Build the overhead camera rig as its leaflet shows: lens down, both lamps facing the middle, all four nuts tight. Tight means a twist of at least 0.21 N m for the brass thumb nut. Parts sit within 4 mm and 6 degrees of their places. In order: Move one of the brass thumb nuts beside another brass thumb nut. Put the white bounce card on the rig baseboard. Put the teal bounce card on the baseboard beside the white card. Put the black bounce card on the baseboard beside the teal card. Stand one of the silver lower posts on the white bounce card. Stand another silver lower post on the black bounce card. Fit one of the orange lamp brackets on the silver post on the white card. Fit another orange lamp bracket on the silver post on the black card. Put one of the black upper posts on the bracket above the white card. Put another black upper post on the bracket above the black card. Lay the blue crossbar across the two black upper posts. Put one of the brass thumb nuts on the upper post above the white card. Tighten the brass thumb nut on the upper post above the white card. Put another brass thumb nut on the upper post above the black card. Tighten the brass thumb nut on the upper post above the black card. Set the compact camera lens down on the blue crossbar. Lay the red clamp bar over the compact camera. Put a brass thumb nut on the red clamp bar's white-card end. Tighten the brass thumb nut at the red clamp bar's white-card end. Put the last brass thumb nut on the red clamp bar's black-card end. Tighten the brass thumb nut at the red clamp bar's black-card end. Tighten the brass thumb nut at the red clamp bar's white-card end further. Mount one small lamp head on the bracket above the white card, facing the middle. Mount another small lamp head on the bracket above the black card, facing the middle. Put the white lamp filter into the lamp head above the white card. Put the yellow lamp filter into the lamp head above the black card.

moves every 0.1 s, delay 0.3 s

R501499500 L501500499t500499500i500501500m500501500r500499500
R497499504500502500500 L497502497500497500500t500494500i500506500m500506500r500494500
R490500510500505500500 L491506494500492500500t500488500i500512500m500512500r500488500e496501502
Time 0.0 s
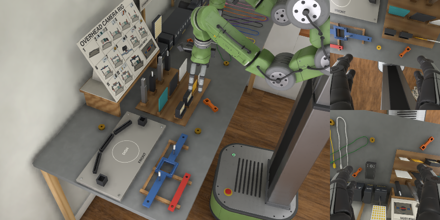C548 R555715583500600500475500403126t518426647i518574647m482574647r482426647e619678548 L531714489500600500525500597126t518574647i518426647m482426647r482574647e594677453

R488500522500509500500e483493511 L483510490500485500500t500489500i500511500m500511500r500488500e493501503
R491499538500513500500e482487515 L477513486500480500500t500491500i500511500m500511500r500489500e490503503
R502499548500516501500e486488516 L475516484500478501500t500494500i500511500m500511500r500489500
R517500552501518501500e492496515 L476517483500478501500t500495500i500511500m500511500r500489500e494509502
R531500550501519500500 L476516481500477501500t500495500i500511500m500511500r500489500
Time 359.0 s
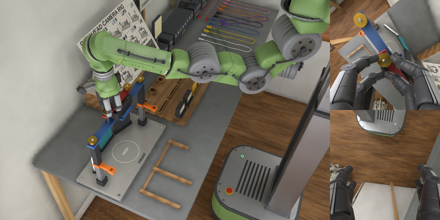C548 R652768580500600500403500526126t518426647i518574647m482574647r482426647e622718511 L452704436500600501454499589021t519517646i518480647m482495642r482505642e527661444

L502499501500501501500
hold
hold
L502498500500505500500
L503498500500510500500
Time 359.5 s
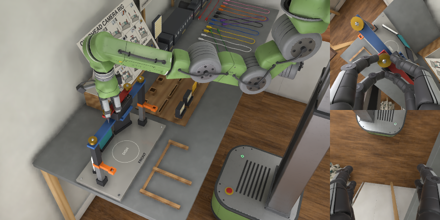C548 R652768580500600500403500526126t518426647i518574647m482574647r482426647e622718511 L453704435500600501462499592020t519516646i518481647m482495642r482505642e527661444

L503498499500512500500
L502498499500511500500e498501499
L502498499500507500500
L502498500
hold
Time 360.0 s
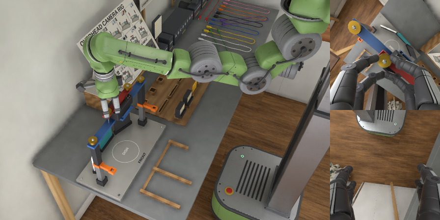C548 R652768580500600500403500526126t518426647i518574647m482574647r482426647e622719511 L453704435500600501476499597020t519516646i518481646m482495642r482505642e528660444

hold
L502498500500505500500
L502498500500510500500
L502498499500513500500
L503498500500512500500
L503499500499507501500
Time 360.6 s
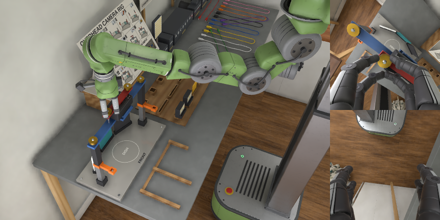C548 R652768580500600500403500526126t518426647i518574647m482574647r482426647e622719511 L453704434500600501482499598019t519516646i518481646m482495642r482505642e527660444

hold
L502498501500501500500
hold
hold
L502499500500505500500
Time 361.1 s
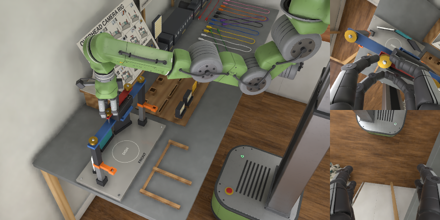C548 R652768580500600500403500526126t518426647i518574647m482574647r482426647e622719511 L453704434500600500495500600019t519516646i518481646m482495642r482505642e528659444

L502499499500510500500
L502498499500512500500
L502498499500511500500
L502499500500507501500
hold
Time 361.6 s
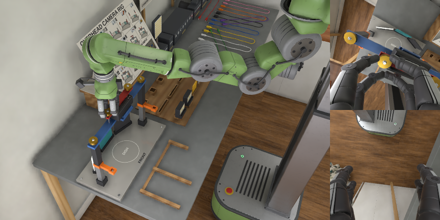C548 R652768580500600500403500526126t518426647i518574647m482574647r482426647e622719511 L453704434501600501505499600018t519516646i518482646m482495642r482505642e528658443

L502499501500501500500
hold
Lt499480490i501532483
L502498501500501500500i501532483
Re500499500 L502498500500505500500i501532483e499504500
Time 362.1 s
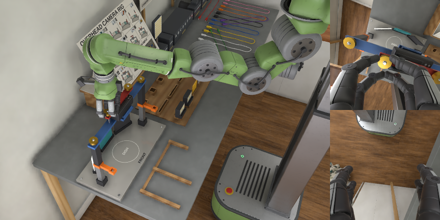C548 R652768580500600500403500526126t518426647i518574647m482574647r482426647e622719511 L453704433500600501513499599018t519515646i518482646m482495642r482505642e528658443

L502498499500509500500i501532484e498505499
L502499498500512501500i501532484
L502498498500512501500i501532484
L502498499500508500500i501531484
Li501531484
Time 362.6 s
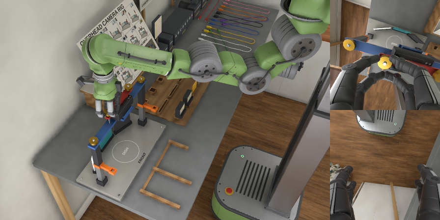C548 R652768580500600500403500526126t518426647i518574647m482574647r482426647e622719511 L453704433501600501519499598017t519515646i518482646m482495642r482505642e527659443

Li501531484
Li501531484
Lt499485493i501524489m500514493r500486493
Lt500495498i500509497m500505498r500495498
Lt500501500i500499500m500499500r500501500
L502498501t500501500i500499500m500499500r500501500
L502498501t500501500i500499500m500499500r500501500
Lt500501500i500498500m500498500r500502500
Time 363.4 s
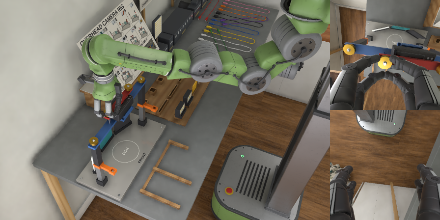C548 R652768580500600500403500526126t518426647i518574647m482574647r482426647e622719511 L453704433501600501530499595018t519516646i518483646m482494642r482505642e528658443

L502498501500498500500t500505500i500495500m500492501r500508501
L502498503500487500500t500513500i500488500m500483503r500517503
L502499505500474500500i500490500m500482503r500518503
L502500507499459500500t499506500i500495500m500486502r500514502
L501499508499448500500m500492501r500508501
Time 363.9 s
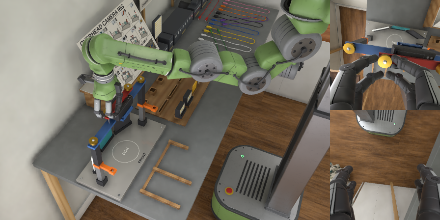C548 R652768580500600500403500526126t518426647i518574647m482574647r482426647e622719511 L453704433501600501523499597033t519524646i518475647m482485644r482515644e528659443

L499498509500442500500
L497498509500442500500r500502501e496502504
L495499508500442500500e495497504
L494499506500443500500r500501500e494498503
L495499504500452500500e495499502
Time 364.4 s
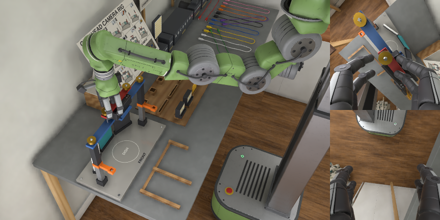C548 R652768580500600500403500526126t518426647i518574647m482574647r482426647e622719511 L452704437500600501438500579044t518530646i518470647m482471646r482529646e526663445

L496498503500464501500e496498501
L498498501500480501500e498499501
L501499500
L502499500500499500500
hold
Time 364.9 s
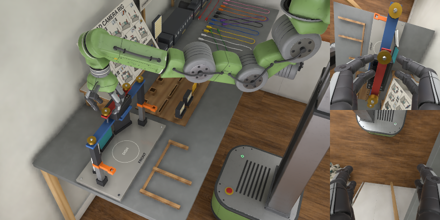C548 R652768580500600500403500526126t518426647i518574647m482574647r482426647e622719511 L449704439500600501402499517044t518530646i518470647m482471646r482530646e524662445

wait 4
L502499501
hold
hold
hold
L502500500500501500500t500495500i500506500m500505500r500495500
Lt500489500i500511500m500510500r500489500
L503500501500501500500t500488500i500512500m500511500r500488500
L502499501t500488500i500512500m500511500r500488500
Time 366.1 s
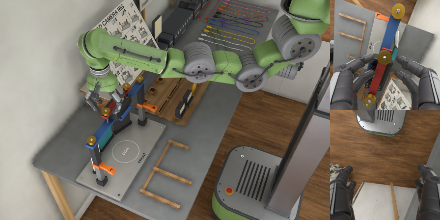C548 R652768580500600500403500526126t518426647i518574647m482574647r482426647e622719511 L449704439500600501401500515044t518530646i518470647m482471646r482530646e523662445

Lt500499500i500501500m500508500
Lt500492496i500514494m500509496r500491496
Lt500484492i500526488m500518491r500482490
Lt500477489i500533483m500524486r500476486
Li500532484m500518490r500482490
